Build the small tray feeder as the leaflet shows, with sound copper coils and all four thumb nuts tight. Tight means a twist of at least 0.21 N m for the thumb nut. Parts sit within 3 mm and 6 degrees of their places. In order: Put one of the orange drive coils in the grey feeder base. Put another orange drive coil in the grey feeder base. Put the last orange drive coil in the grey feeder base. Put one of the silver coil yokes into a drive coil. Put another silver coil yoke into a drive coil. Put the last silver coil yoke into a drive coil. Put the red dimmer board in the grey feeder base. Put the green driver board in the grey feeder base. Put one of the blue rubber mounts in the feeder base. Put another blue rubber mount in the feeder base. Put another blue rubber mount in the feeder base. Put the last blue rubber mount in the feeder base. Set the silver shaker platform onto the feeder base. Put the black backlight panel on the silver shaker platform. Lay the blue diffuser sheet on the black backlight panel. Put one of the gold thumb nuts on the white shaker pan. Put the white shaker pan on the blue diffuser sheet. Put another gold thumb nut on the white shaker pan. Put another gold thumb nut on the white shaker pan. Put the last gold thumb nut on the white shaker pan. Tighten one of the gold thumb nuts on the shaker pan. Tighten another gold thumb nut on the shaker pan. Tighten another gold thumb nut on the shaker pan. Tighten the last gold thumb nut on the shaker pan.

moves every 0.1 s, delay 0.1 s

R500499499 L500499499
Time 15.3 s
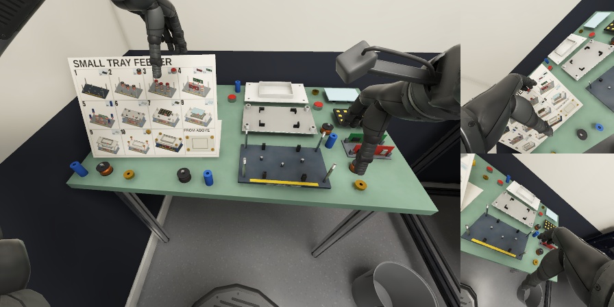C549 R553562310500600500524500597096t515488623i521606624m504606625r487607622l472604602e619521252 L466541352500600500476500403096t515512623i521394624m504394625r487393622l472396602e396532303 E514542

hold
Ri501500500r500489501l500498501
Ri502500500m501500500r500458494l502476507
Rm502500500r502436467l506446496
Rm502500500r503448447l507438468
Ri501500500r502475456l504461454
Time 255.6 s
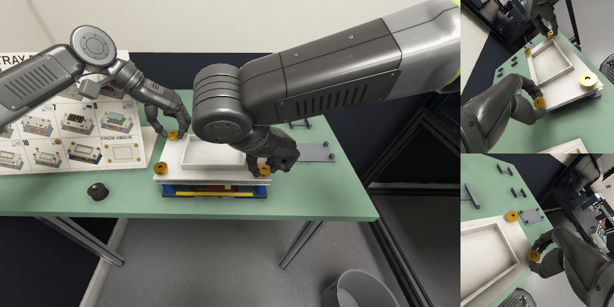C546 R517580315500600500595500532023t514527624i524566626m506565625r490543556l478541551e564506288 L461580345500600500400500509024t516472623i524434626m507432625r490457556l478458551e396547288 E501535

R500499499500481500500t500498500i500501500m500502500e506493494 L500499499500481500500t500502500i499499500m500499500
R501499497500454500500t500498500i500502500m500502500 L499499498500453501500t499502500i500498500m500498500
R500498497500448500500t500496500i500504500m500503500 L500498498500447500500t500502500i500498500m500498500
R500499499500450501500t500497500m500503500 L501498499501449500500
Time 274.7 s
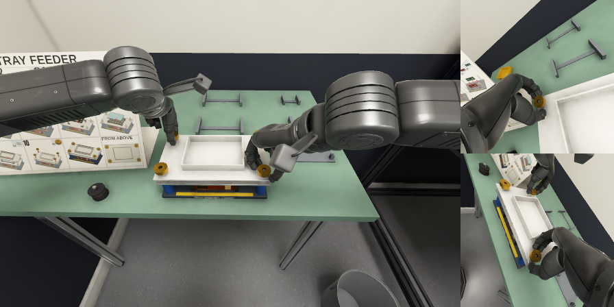C546 R517581315500600500438500579029t515525624i524569625m507569625r490540566l479539560e609526276 L461581344500600500524500403027t515474625i524432625m506432625r490460566l479461560e395536286 E501535

Rt500503500i500496500m500496500 Lt500495500i499500500m500505500
Rt500503500m500501500 Lt500499500i500501500m501500500
Rt500503500i499499500 Lt501489497i499506498m500504498r500499499l500500499
Ri499499500m499498500 Lt502477492i499513497m499510496r500500497l500500497
Rt501514496i499493498m499491498r500500498l500501498 Lt502476491i498513496m499511495
Rt502520493i499489497m499488496r500500497l500500497 L500499499500499500500t502476491i498514496m499512495r500500497
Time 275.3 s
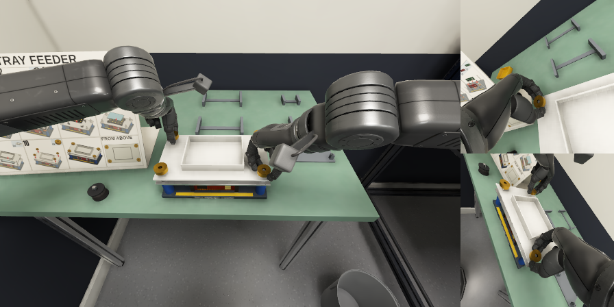C546 R517581315500600500438500579025t515528624i524567625m507569625r490540566l479539560e609526276 L461581344500600500524500403022t515471624i524434625m506434625r490460565l479461559e395536286 E501535

Rl501500497 Lr500500497l501500498
R500499499500507500500t502521493i498489497m500489496r500500497l501500497 L500498499500507500500t502476491i498514496m500512495l501499498
R500499499500525500500t502522493i498488497m500488496r500500497 L500499499500525500500t502475491r500500497l501499498
R500499499500541499500t502523492l500500498 L500499499500541500500t502473490i498515495m500513495r500500497l500500498
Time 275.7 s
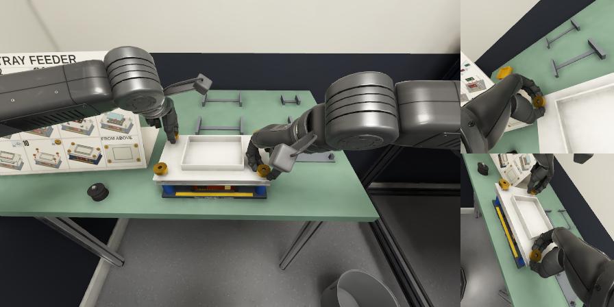C546 R517581315500600500445500583021t514530624i524565625m506566625r490540562l479539556e607524278 L461581344500600500517500401021t516470624i524434625m506434625r491460561l479460555e392538284 E501535

R500499499500547499500t505526490i497486495m500486494r500500497l500500498e462476517 L500499499500548499500t501470488i498517495m500514495l500500498e476512481
R501499500500548500500t509528489i496485495m499484493l500500498 L501499499500549499500t499469487i498519494m500513495r499500497l500500498
R501499499500548500500t513530488m499483493r500501497l500501498e453478517 L503498498500549500500i498521493m500510496r499499498l500500498
R501499499501542500500t516530488i497486495l500501498 L505499497500543500500t496470486m500508496l500499498
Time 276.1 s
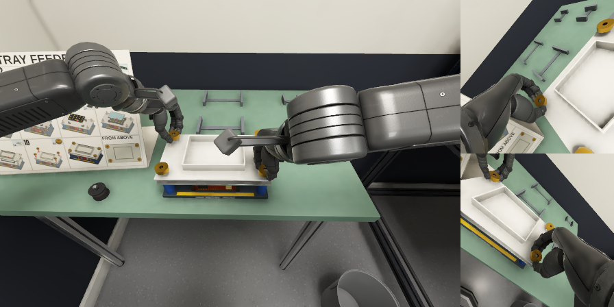C546 R518581315500600500507500600018t505532622i524563625m507566625r490540559l479539553e592515284 L460581345500600500454500411018t521469624i523432626m505440623r490460558l479460553e385542278 E501535

R501498498501526499500t520529488 L505498496500526499500t493470487i498521493m500506497r500499499
R501498497500510500500t522529488r499501499l500501499 L505498496500510499500t491470486i497522492m501505497r500499499l500499499
Rt524529488i496486494l500501499 Lt489471487r500499499
hold
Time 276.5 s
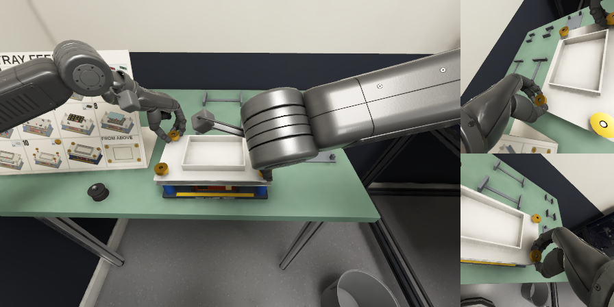C546 R518581315500600501537499593015t502534621i526563625m506564625r490541557l479541552e585513286 L460581345500600501429501429016t524468624i525432626m505442623r490459557l478459551e384544277 E501535

Rt519527490i496485495m499486494r500501499 Lt493473489i497520493m501504498r500499499
Rt511512497i498493498m500494497 Lt494488496i498509498m501502499
R500497498t500499500i500500501m501500500r500499500 L505497496t500501500i499500500m500499500r500501500
Ri500501500m500501500r500499501 Li500499500r500501501
R501497499t501498500i499502500m500501500 L505496496t499502500i500499500m500498500
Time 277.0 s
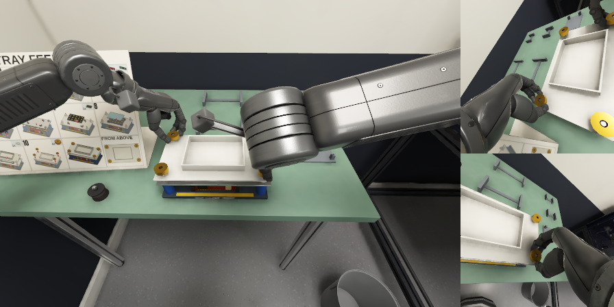C546 R517581315500600500537500593018t501532622i527564625m507567625r490541557l478541551e585513286 L460581345500600501429501429019t525470624i525430626m504441623r490459556l478459551e384544277 E501535

R501491499500497500500t501498500i499502499m500501499 L505489495499500500500t499502500i500498500m500497500
R501482500500491500500m500500499 L506478494499498500500t499500500i500499500m500498500
R501480503500481500500t505492501i499506500m500506500r500500502l500499501 L505473483500492500500t497506500i500495499m501493500r500500502l500501501
R501486508500472500500t508492502i499505501m500505501r500499504l500499503 L504475468500484500500t494506500i499498499m502492500r500502503l501503503
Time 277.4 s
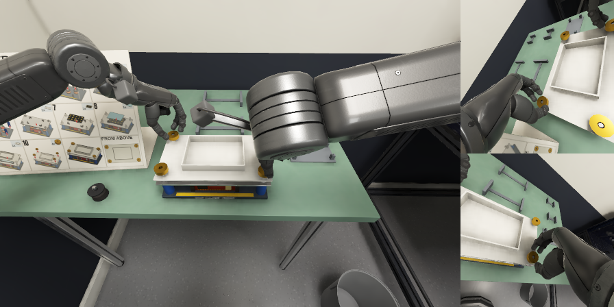C546 R517576316500600500524500597024t503529622i526567625m506568624r490541557l478541551e589512284 L461574342500600500432500426024t524472624i525428626m504437624r490459557l478459551e384541277 E501535

R501492512500467500500t510493502m500503501l501497504e530514490 L500482458500477501500t493506500i499500499m502492501r500501505l500502505e489484482
R501494514500466500500t508497501i499501500r500500506l501499505e529516490 L500488454499475500500t494503500i499502500l500501503e490483483
R502495514500466500500t505499501i499500500e527518491 L500494454499475500500m501499501r500500503l500500502
R502497514500466501500l500500502 L501501456499476500500r500500502l501500502
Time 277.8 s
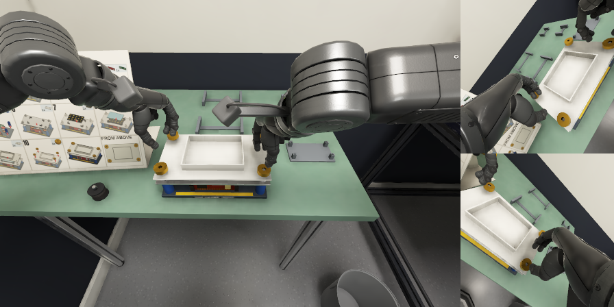C546 R517573321501600500476501597034t513522624i524571625m506572625r490540564l479539557e600518280 L461569324501600500461500408034t516477624i524428625m506429625r490460562l478461555e380535270 E501535

R501497515500466501500t502500501r500500502l500500502 L501510467500480501500t499500500i500501500r500500502
R501498514500466501500 L501519482499485501500r500500502
R501497514500466500500t501500500l500500502 L500517493499491500500r500500502l500500502
R501497515500466500500
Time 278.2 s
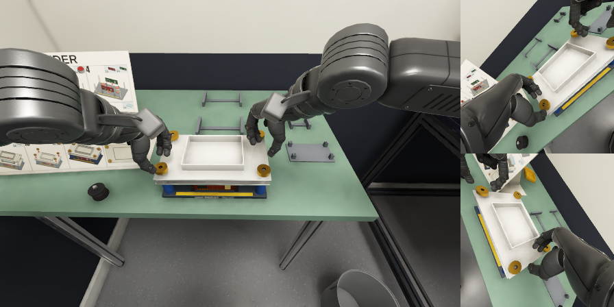C546 R517572327500600499438501579034t515522625i524571625m506572625r490540566l479539559e606525280 L461575316500600500482500402034t516478624i524429625m506429625r490460564l479461557e380534270 E501535

R500498514500466501500 Lr500499501
R500498513501466501500e493518512 Lr500499501l500500501
R501499514501465500500e487515515
R501499514501465500500
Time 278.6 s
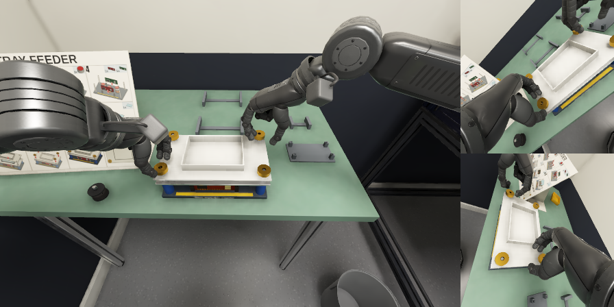C546 R517572334500600500406501535034t515522624i524571625m506572625r490540566l478539559e604535285 L461576315500600500483500401034t516477624i524429625m506429625r490460566l479461559e380535270 E501535

R501500514500466500500
R501500514500466500500
R500501514500466500500
R500502513501466500500
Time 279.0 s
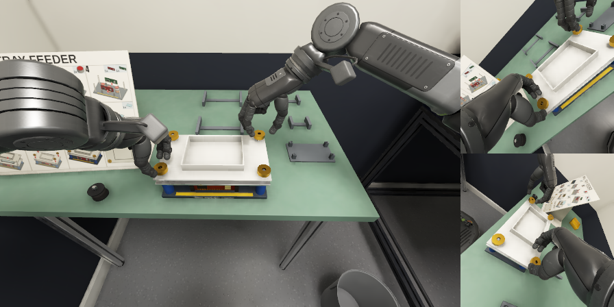C546 R518572339500600499400500493034t515522624i524571625m506572625r490540566l478539559e596540291 L461576315500600500483500401034t516477624i524429625m506429625r490460566l479461559e380535270 E501535

R500505511501467500500e461503518
R500509508500470500500e463502514
R501508504500480500500
R501504501
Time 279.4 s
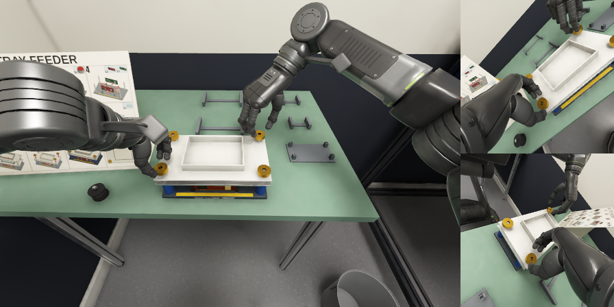C546 R518576344500600499414499449034t515522624i524571625m506572625r490540566l478539559e579543299 L461576315500600500483500401034t516477624i524429625m506429625r490460566l479461559e380535270 E501535

hold
hold
hold
R501504499 L501504500
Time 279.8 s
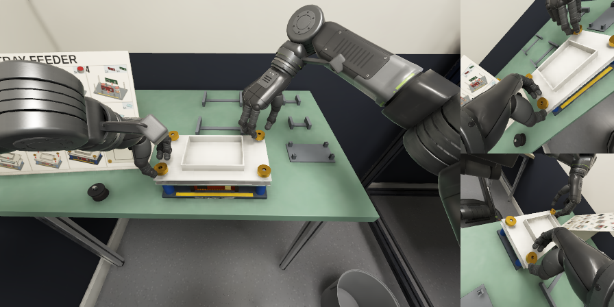C546 R518576344500600500415500448034t515522624i524571625m506572625r490540566l478539559e579543299 L461576315500600500483500401034t516477624i524429625m506429625r490460566l479461559e380535270 E501535

R502508500t500503500i500497500m500497500 L501508500500500501500t499499501i500502500m500503500
R502509500t500505500i500495500m500495500 L501509499t499493501i500505500m500505500
R501506500501499500500i500495500m500495500 L501506499t500496500m500505500
Rt500504500i500495500m500495500 L501503499t500495500i500505500m500505500
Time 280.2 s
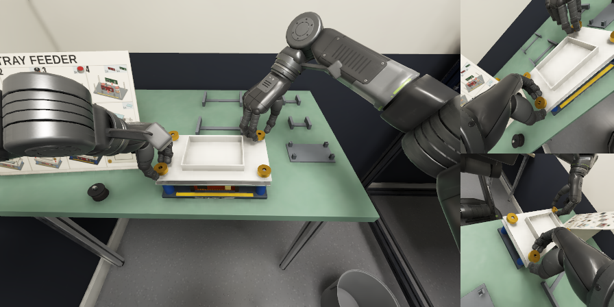C546 R518579345500600500415500447026t515526624i524567626m506568626r490540566l478539559e579544299 L461579315500600500483500401026t515473625i524432625m506432625r490460566l479461559e380536271 E501535

Rt500504500i500499500m500499500 Lt500496500i500505500m500500499
Rt500500499i499499500m500499500 Lt500497499i500501499m500502499
Rt500504499i499497499m500497499l501500499 Lt501493498i499502499m500504498r500500498l500499499
Rt501508498i499494499m500495498r500500497l501501498 Lt501491497i499503498m500506498r500500497l501500497
Rt501511497i499493498m500494497l501501497 L500499499t501493498i499503499m500505499
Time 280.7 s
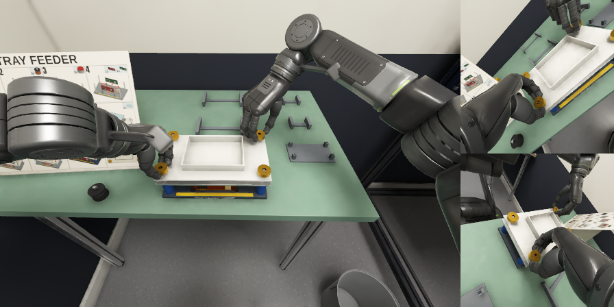C546 R518579345500600500415500447023t515528624i524566626m506566626r490540565l479539559e579545299 L461579316500600500483500401023t515471624i524434625m506433625r490459564l479461558e380536271 E501535

Rr500500497 Lr500500497l501499497
Ri499493498m500494498r500500497l500500498 Lr500500497l501500498
Rt501510498r500500497l500500498 Lt500494499l500500498
Rl500500498 Lr500500497l500500498
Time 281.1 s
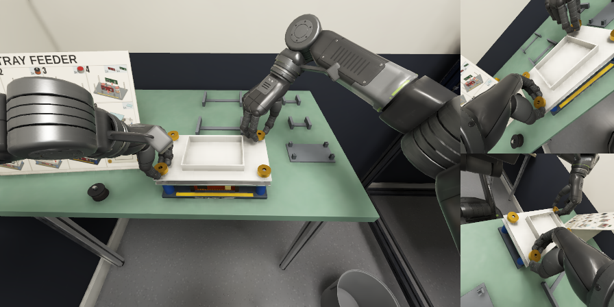C546 R518579345500600500415500447022t515528624i524566625m507566625r490540562l479540556e579545299 L461579316500600500483500401023t515471624i524434625m507433625r491460561l479460555e380536271 E501535

R502498499r500500497l500501498
hold
Rr500501497l500501498 Lr499499498l500499498
hold
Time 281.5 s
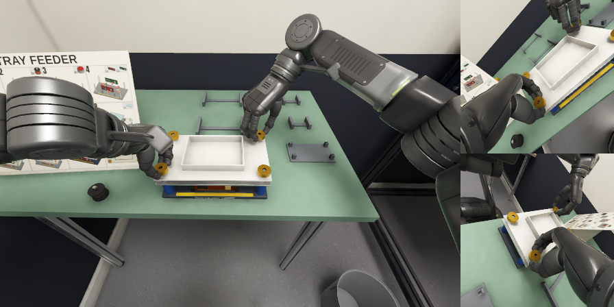C546 R518579345500600500415500447022t515529624i524566625m507566625r490541558l478541553e579545299 L461579316500600500483500401023t515471624i524434625m507433625r490459558l479460553e380536271 E501535

Lt500492498i500504500
R501499498500511500500m499494498r500501499l500501498 L500499499500511500500t500490497i499505499m499506498r500499498l500499499
R502499498500531500500 L500499499500530500500
R502499499500545500500e542496482 L500499499500544500500t500489497i499505499m500506498r500499499
R502499499500550500500r499501499 L500499499500549500500r500498499
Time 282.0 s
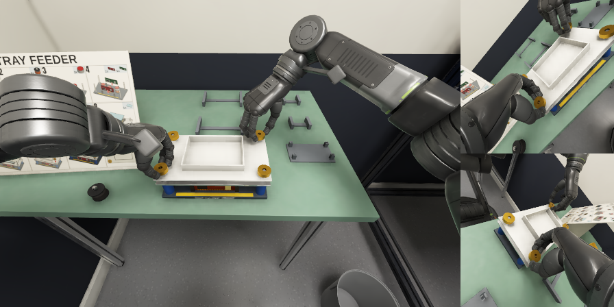C546 R518579344501600500404501472022t514529624i524566625m506566625r490542557l478542551e590544295 L461580315499600500458499409022t516471624i523434625m506434625r490458556l478459551e376540266 E501535

R502498499501549500500e534483479 L500499499500549499500
R501499499501548501500e526476480 L501499500500548499500
R501499499501547501500 L501499500500547499500t498491498
R501499498500546501500 L501499500500546499500
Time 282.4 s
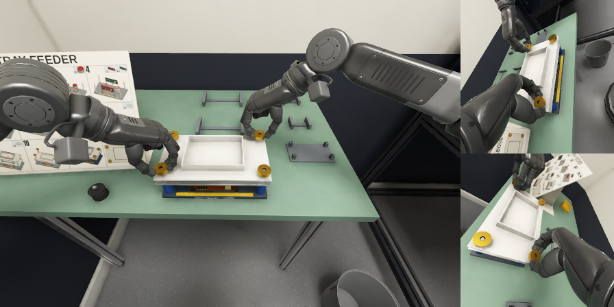C546 R518579344501600500408501539022t514529624i524566625m506565625r490543556l478542551e601535287 L461579316499600500410499457022t516471624i524434625m506433625r490457556l478458551e375545266 E501535

R501499499500544500500e500471491 L501499500500545500500
R501499499501543500500 L501499500500544500500
R501499498501545500500 L501499499500545500500
R501499499500548500500 L501499499500548500500
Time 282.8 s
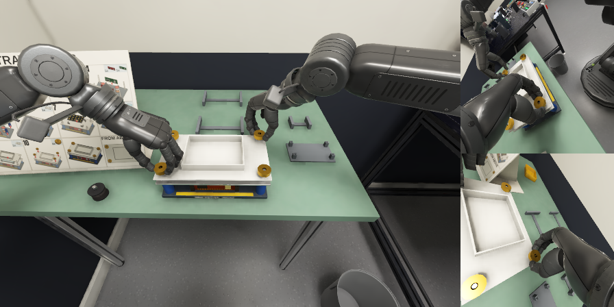C546 R518579344501600500449500586022t515529624i524566625m506565625r490543556l478542551e599524284 L461579316500600500402500519022t516471624i524434625m506434625r490457556l478458551e382548276 E501535

R501499499500551500500 L501499500500551500500e534501533
R500499499500555500500 L501499500500554500500
R500499499500558500500t501507498i499496499m500497499 L501499499500557501500t499493498i500503499m500504499e542496532
R500499499500559500500t500502500i500499500m500499500 L502500499500559501500t500499500i500501500m500501500e541483526
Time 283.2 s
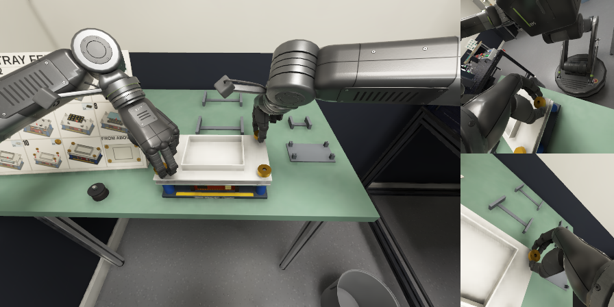C546 R518579344500600500521500598022t515528624i524566625m506565625r490543556l478542551e583517289 L461579316501600500440501580022t515471624i524435625m506434625r490457556l478458551e397548289 E501535

R501498499501545499500t500499500i500501500m500501500 L502499499500545501500t500501500i500499500m500499500e530471515
R501498499501503499500t500499500i500502500m500502500 L501499499501503501500t500501500i500498500m500498500e502478498
R501499499500463500500t501499500i500503500m500503500 L500499499501463501500t499502500i500498500m500497500e475492483
R501499498499444500500t501499500i500503500m500503500 L500499499500444501500t499502500i500497500m500497500
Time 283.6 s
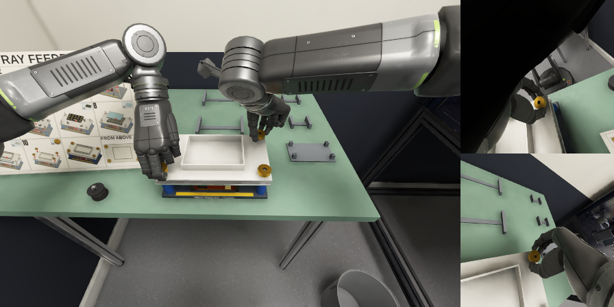C546 R518579344501600500552499586026t515526624i524567625m506566625r490543556l478542551e579516290 L461579316500600500470500595026t516473624i524433625m506432625r490457556l478458551e399540289 E501535

R501499498499442500500t500498500i500503500m500503500 L501498499500442500500t500503500i500497500m500497500e461500470
R501499499500444501500i500502500r500500501l500500501 L500499499500444500500m500499500
R501499499500448501500m500502500r500500503l500499503e537522489 L500498498501448500500e466497466
R501499499500451501500t500499500r500499503 L500499498501451500500t500501500r500502503l500501502
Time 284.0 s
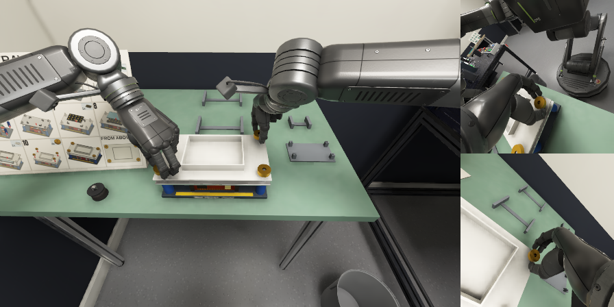C546 R518579344501600499476501597031t515524624i524570626m506569625r490542556l478542551e597524285 L461579316499600500411499545031t516476624i524430625m506429625r490457556l478458551e384540277 E501535

R500497500501454502500r501497504l501498505 L500498499501455499500r500504505l500502505e477493470
R500498500501455502500r500498505 L500499499500456499500r500501505l500501504
R500498500500454501500l500500503e503541510 L501499499501455500500r500501503
R501499500500454501500r500501503l500500502e493552517 L501499498501454500500r500500502l500500502
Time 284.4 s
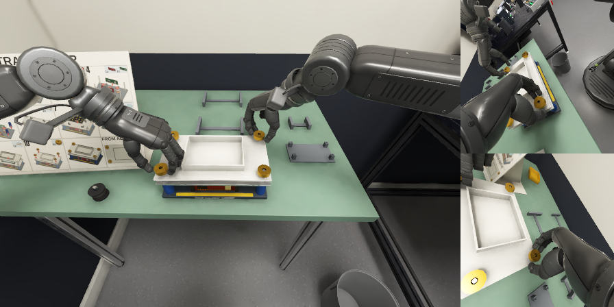C546 R518579344501600500421501562032t515524624i524571626m506571625r490540562l478540556e601536287 L461580316499600499402499482032t516477624i524430625m506430625r490459561l478460555e376538266 E501535

R501500500500453501500r500500502l500500502e482551520 L501498499501454499500r500500502
R501499500500454501500r500500502 L501498499500455499500r500500502
R500500499500455500500t500504500i500496500m500497500r500500502l501499502 L501499498500455500500t499496500i500503500m500503500r500500504l501501503
R500499500500454500500t500505500i500494500m500495500 L501499498500454500500t499495500i500505500m500505500
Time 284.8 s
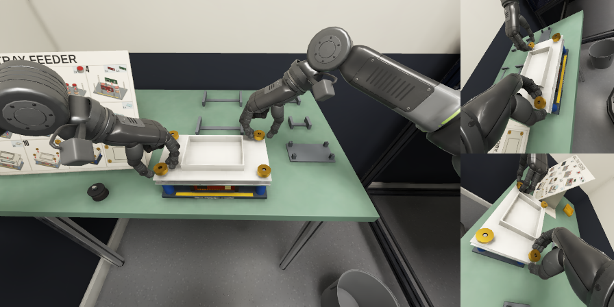C546 R518579344500600500400500509032t515523624i524571626m506571625r490540565l478540558e595549292 L461580316500600500427499432032t516477624i524430625m506430625r490459563l478460557e374534261 E501535

R500499500500454500500t500505500 L501499499501454500500t500495500i500505500m500505500
R500499499500465500500t500505500i500499500m500498500 L501498500501464500500t500495500i500505500m500501500e517490520
R501498499500483499500t500502499i499497499 Lt500497499i499502499m500502499
Rt501506498i499495499m500498499r500500498l500500498 L501498499500495500500t501492498i499503499m500503499r500500498l500499498
